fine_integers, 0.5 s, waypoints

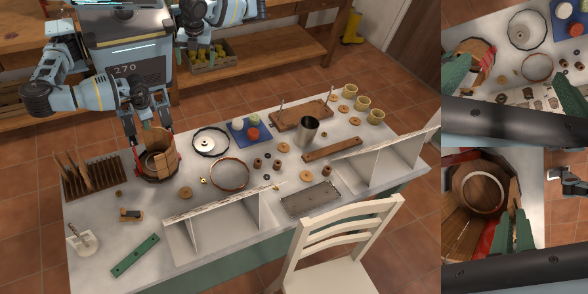R 375 -41 185, -1 0 -100, -100 -8 1, 6. L 362 187 429, 0 0 -100, 49 87 0, 110. Base. Camera 1258 -109 1094, -57 26 -78, 39 92 3
37525,-4079,18533,23099,-21254,-75,602,36162,18653,42923,8027,30335,-14,11000,0,0,0

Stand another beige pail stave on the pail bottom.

37393,-4112,16794,23113,-21258,-77,3,36174,18627,42958,8027,30333,-12,11000,0,-4,-1
